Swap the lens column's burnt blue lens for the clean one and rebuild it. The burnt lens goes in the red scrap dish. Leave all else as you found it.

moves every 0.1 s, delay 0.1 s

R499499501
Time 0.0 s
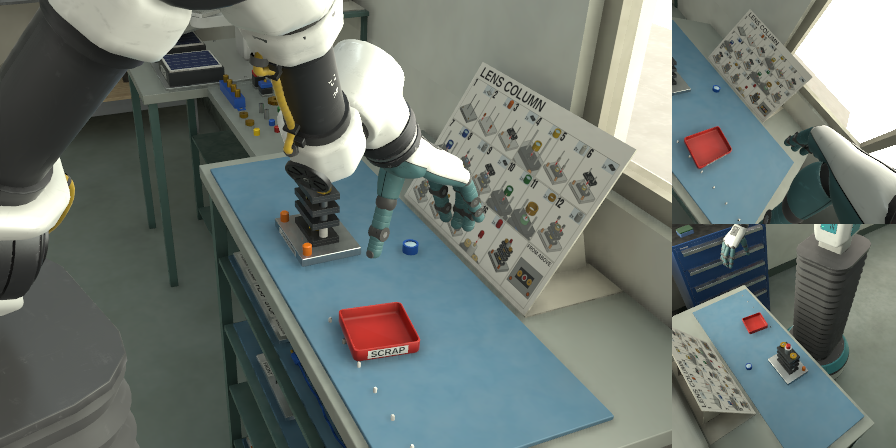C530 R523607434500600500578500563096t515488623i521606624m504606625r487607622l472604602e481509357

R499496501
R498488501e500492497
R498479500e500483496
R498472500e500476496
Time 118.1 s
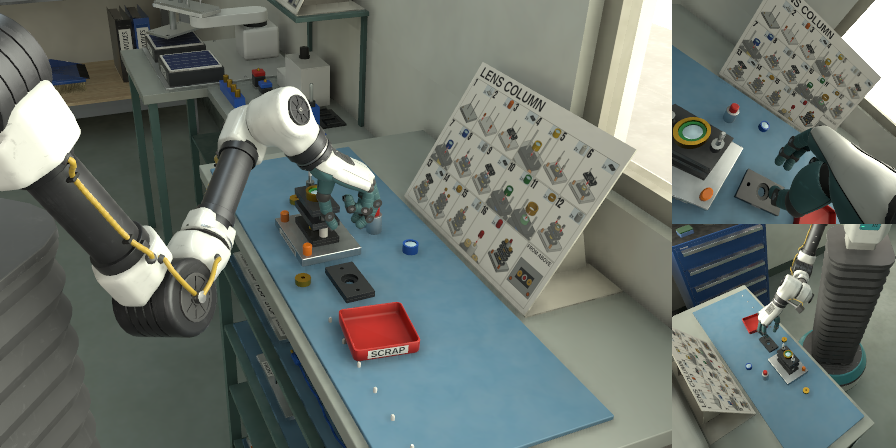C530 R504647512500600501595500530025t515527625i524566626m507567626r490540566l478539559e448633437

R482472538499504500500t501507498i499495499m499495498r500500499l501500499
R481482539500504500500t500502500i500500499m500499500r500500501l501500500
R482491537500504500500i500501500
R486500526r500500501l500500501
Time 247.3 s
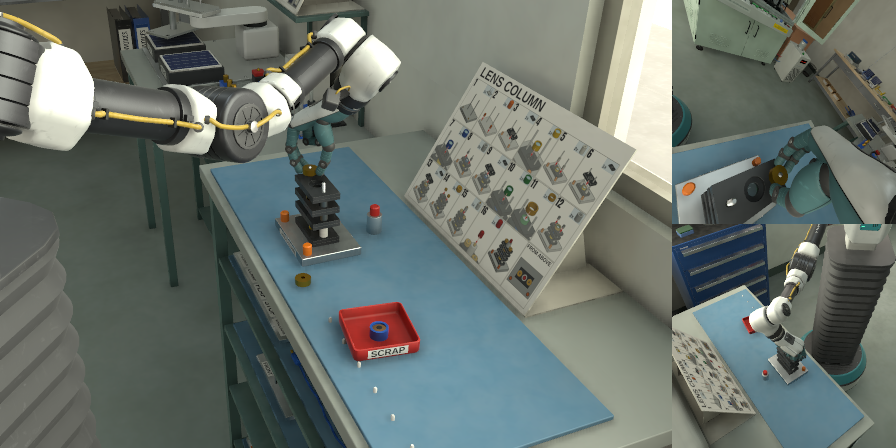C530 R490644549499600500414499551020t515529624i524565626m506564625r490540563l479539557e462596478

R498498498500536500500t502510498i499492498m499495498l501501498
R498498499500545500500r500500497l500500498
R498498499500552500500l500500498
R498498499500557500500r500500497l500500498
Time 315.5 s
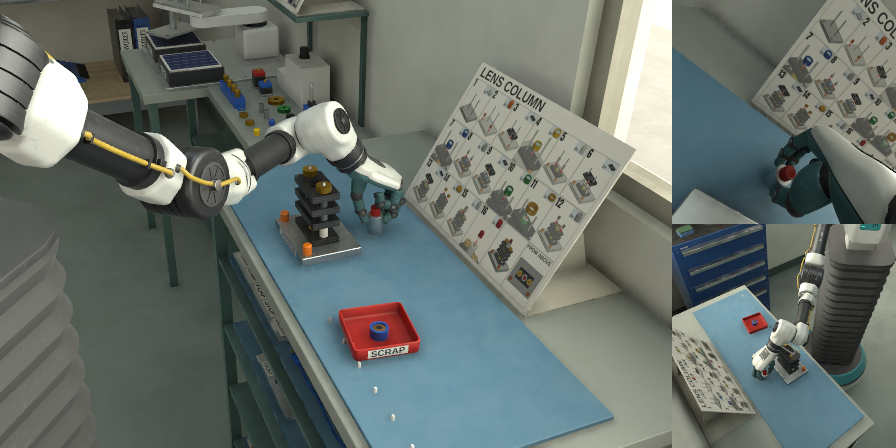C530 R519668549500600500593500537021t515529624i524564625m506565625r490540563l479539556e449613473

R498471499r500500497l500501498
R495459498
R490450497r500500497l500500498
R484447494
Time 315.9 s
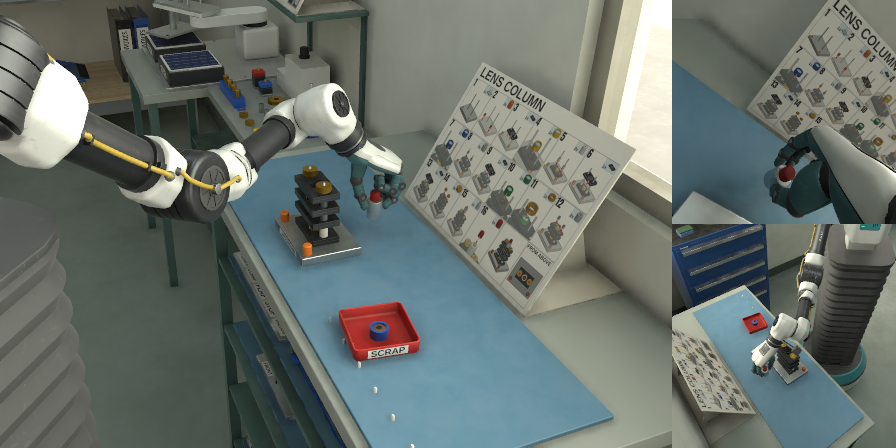C530 R518659549500600500593500537021t515528624i524563625m506564625r490540560l479540554e449614472

R476448492r500501498l500501498
R468455490500499500500
R461463488
R458475487r499501499l500501499
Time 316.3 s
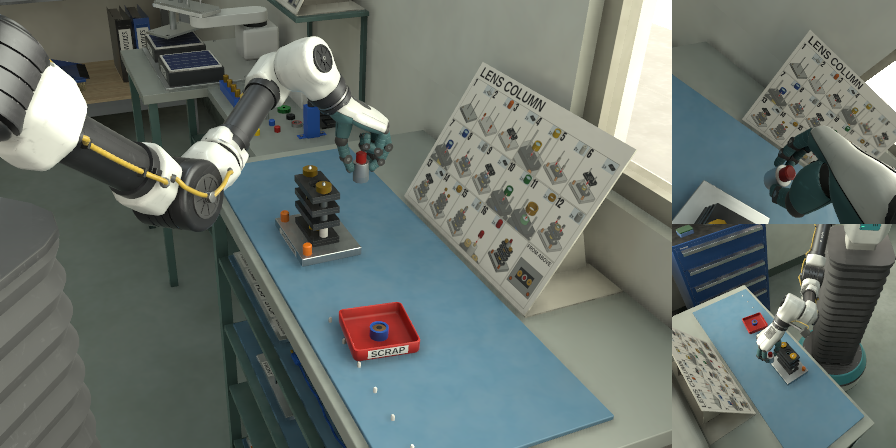C530 R510639546500600501593499538021t515528624i524563625m506564625r491541557l479541552e446616471

R459485487
R467498490
R479509494r500502499
R490515497
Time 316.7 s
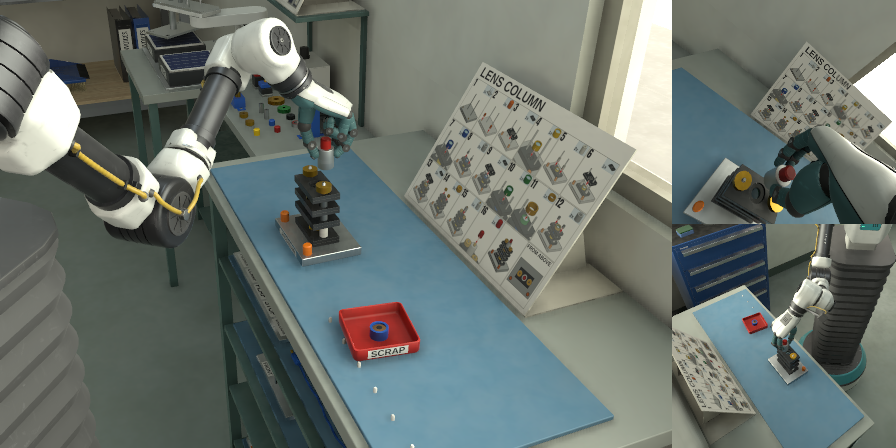C530 R496632542501600501592499538021t515528624i524563625m506564625r490541557l478542551e437622469

R496515498
R498509499
hold
hold
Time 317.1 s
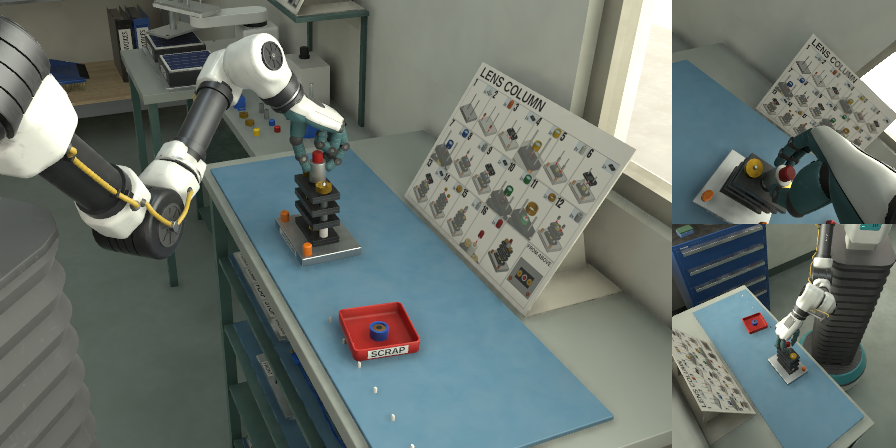C530 R493639541500600500592500538021t515528624i524563625m506564625r490543556l478542551e435624467

hold
R498498500
R497499501
R497501501
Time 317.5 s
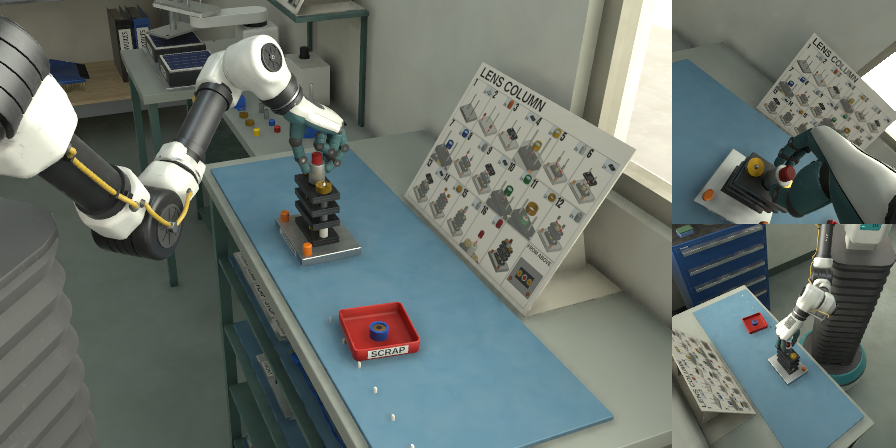C530 R492639541500600500592500538021t515528624i524563625m506564625r490543556l478542551e435624467

R498503500
R499504499
R499504499
R499503499
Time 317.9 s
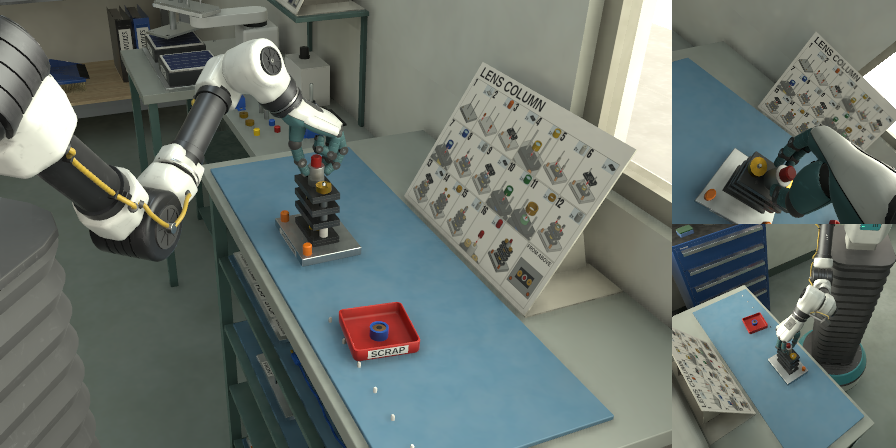C530 R492640541500600500592500538021t515528624i524563625m506564625r490543556l478542551e434625467

hold
hold
hold
R498499500
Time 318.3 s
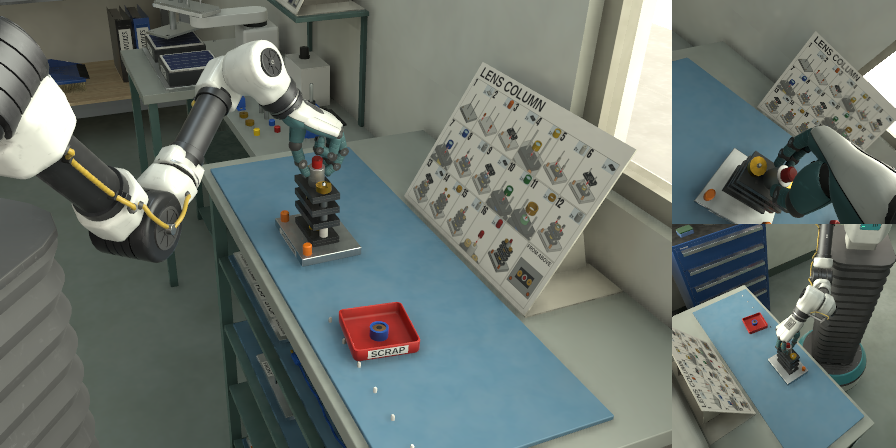C530 R492641541500600501592500538020t514528624i524563625m506564625r490543556l478542551e434625467

R498496500
R498493500
R499491500
R499492500
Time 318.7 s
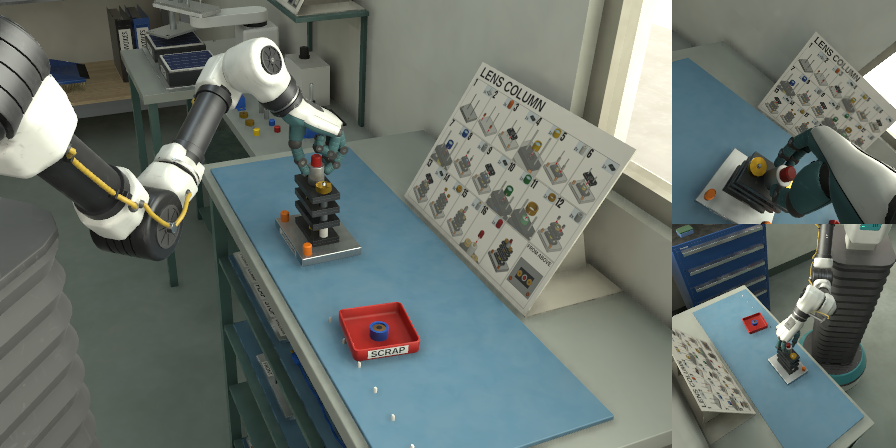C530 R492640541500600500592500538021t514528624i524563625m506564625r490543556l478542551e434624467

hold
hold
hold
R498499499498500499500
R498500499496500499500
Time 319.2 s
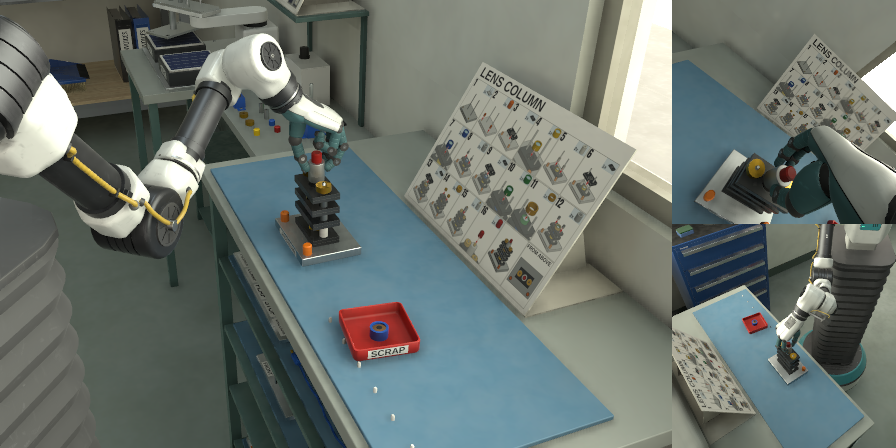C530 R492639541500600500592500538021t514528624i524563625m506564625r490543556l478542551e434624468

R498502499
R499504499
R499505499
R499504499
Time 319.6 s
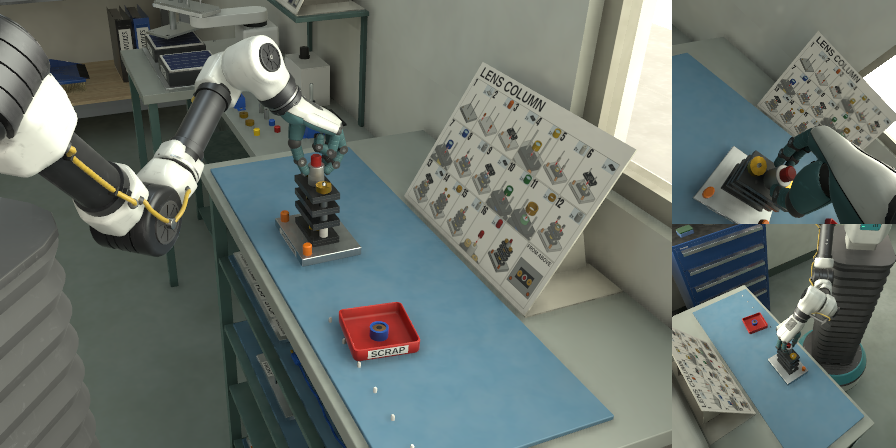C530 R492640541501600497592501538020t514528624i524563625m506564625r490543556l478542551e434624468

hold
hold
hold
Rt501510497i499495498m500495498
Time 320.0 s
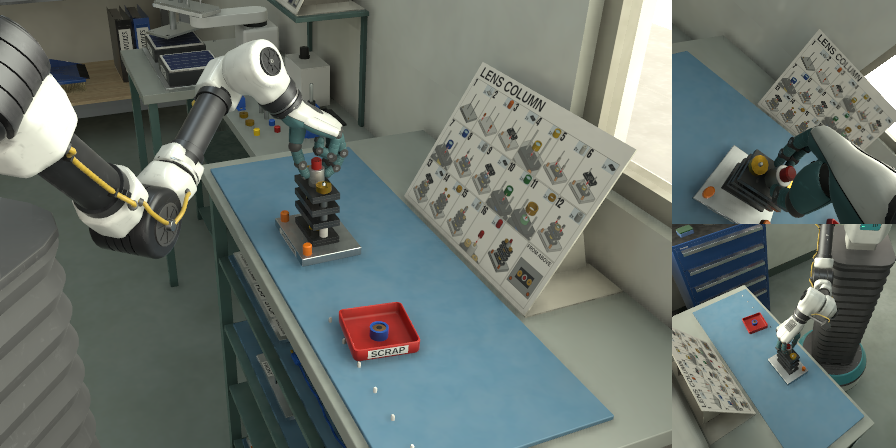C530 R492642541501600497592501538021t514528624i524563625m506564625r490543556l478542551e434624468

Rt500504499i500498499m500498499
Rt500499500i500501500m500501500
Rt500497500i500503500m500503500
Rt500495500i500505500m500505500
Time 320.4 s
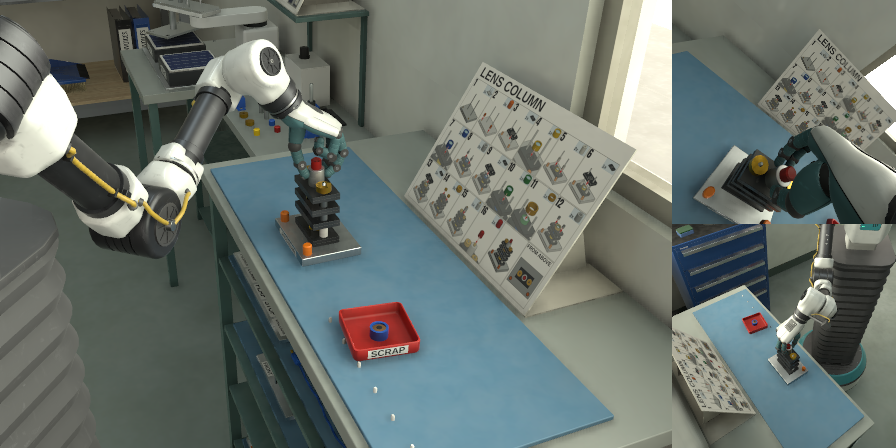C530 R492642541501600497592501538023t514527624i524564625m506566625r490543556l478542551e434624468

Rt501493500i500509500m500507500r500498504l500498504
Rt501496500i500507500r500499503l500499503
R499499499m500503500r500498507l501498506
R499497499i499500500r500500504l500499503
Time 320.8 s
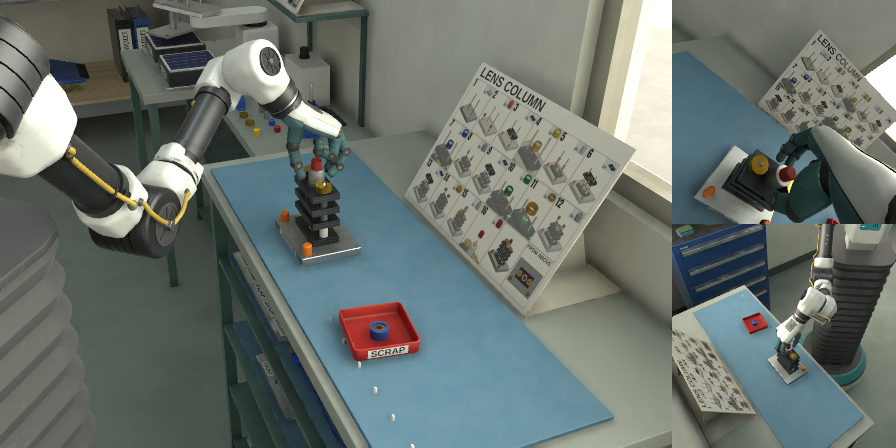C530 R492642541501600497592501538037t515521624i524573625m506573625r490542559l478540554e434624468

R499491499r500500504l500500503
R499482499t500494500i500506500m500506500r500500502l500500502
R499472499t500482500i500518500m500518500r500500502
R498463499t500472500i500529500m500528500
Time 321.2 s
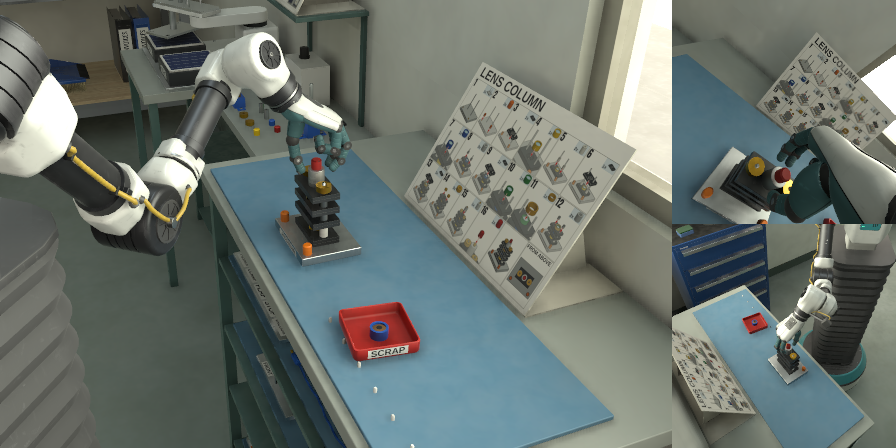C530 R492638541501600497592501538043t515518624i524576625m506576625r490541564l478540558e434623469

R495453496t500473499i500526499m500527500r500499501l501500501
R491448492i500516498r500499501
R484451485r500499501
R478460479l500500501
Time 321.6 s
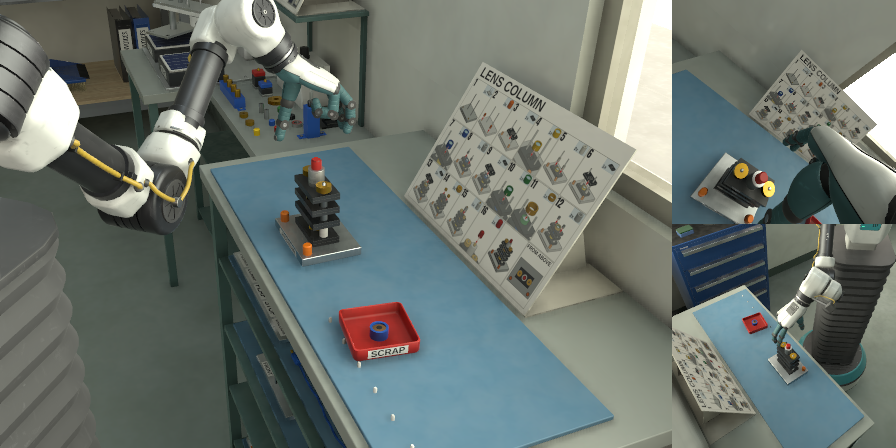C530 R490620539501600497592500538096t515489623i524605624m506606626r490540565l479539559e435619474

R478474479
R483487483
R490495491
hold
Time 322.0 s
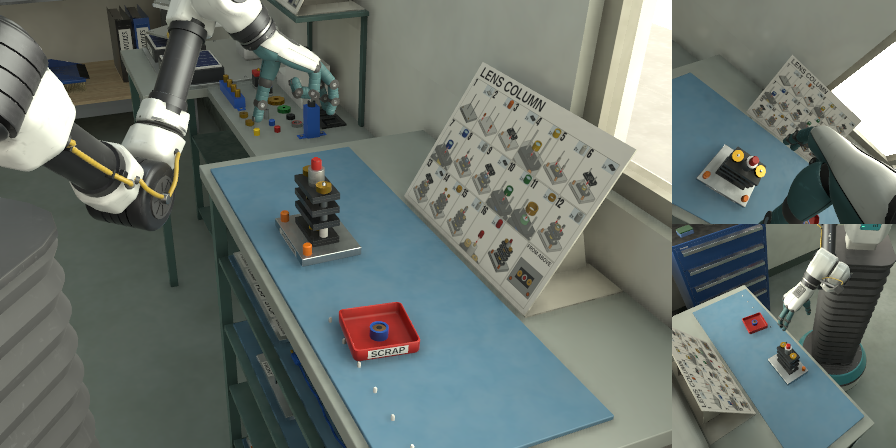C530 R483611532501600497592500538096t515488623i524606624m506606626r490540566l479539560e431618476

hold
hold
hold
hold
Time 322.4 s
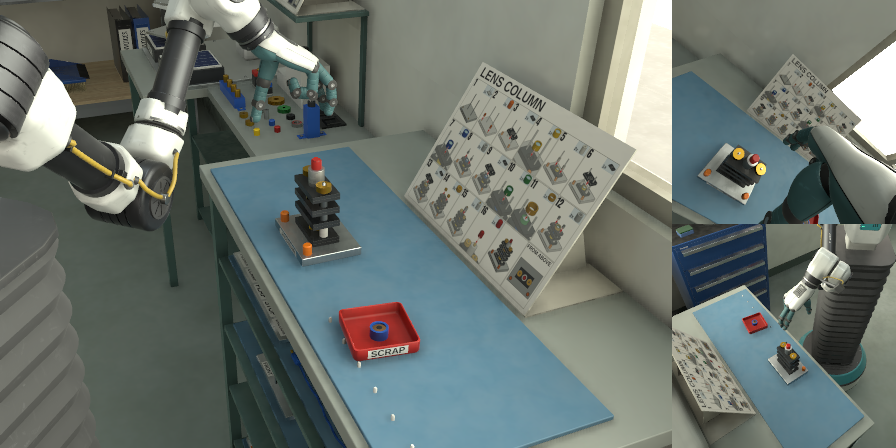C530 R483611532501600497592501538096t515488623i524606624m506606626r490540566l479539560e430618476

hold
hold
hold
hold
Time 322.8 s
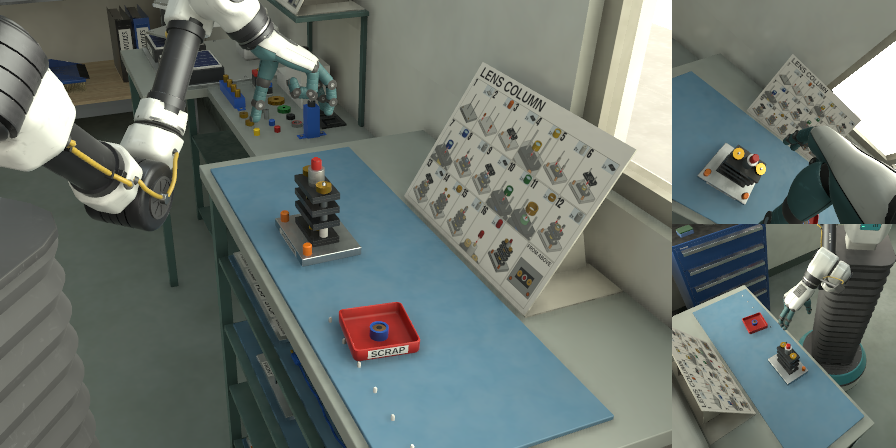C530 R483611531501600497592501538096t515488623i524606624m506606626r490540566l479539560e430618476

hold
hold
hold
hold
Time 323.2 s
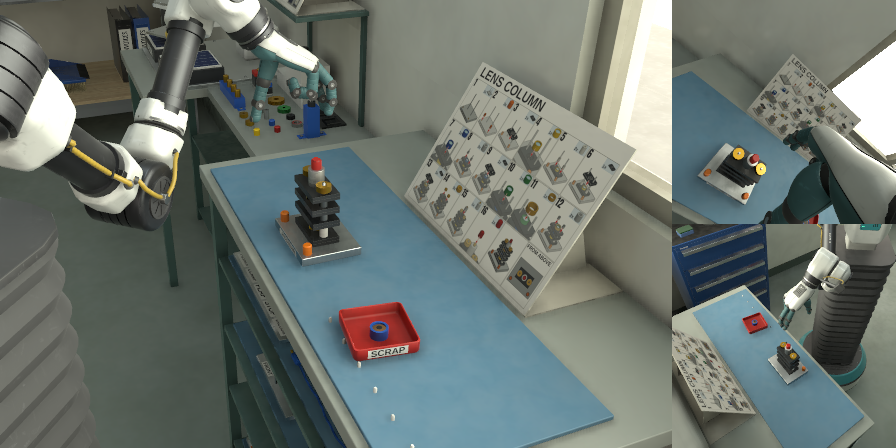C530 R483611531501600497592501538096t515488623i524606624m506606626r490540566l479539560e430618476

done
